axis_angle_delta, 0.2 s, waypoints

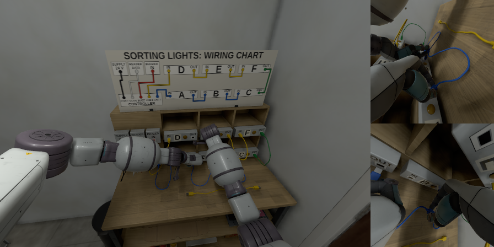R 771 -218 76, -40 -27 -87, 88 -38 -28, 4, tips 21 40 153, 24 71 155, 9 56 79. L 795 -52 58, 62 2 -79, -14 99 -8, 3, tips 20 -41 153, 24 -73 155, 9 -56 79. Base. Head 0 29. Camera 157 0 694, 88 0 -48, 0 -100 0

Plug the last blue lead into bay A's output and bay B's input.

right position: 0.0 0.0 0.0; gripper: 0.0; thumb: 0.2 0.7 -0.2; index: 0.1 -0.6 -0.2; middle: 0.0 0.0 0.0
left position: 0.3 0.0 0.1; rotation: -0.53 0.27 0.80 1.9; gripper: 0.0; thumb: 0.2 -0.6 -0.1; index: 0.1 0.6 -0.1; middle: 0.0 0.0 0.0
base: 0.0 0.0 0.0
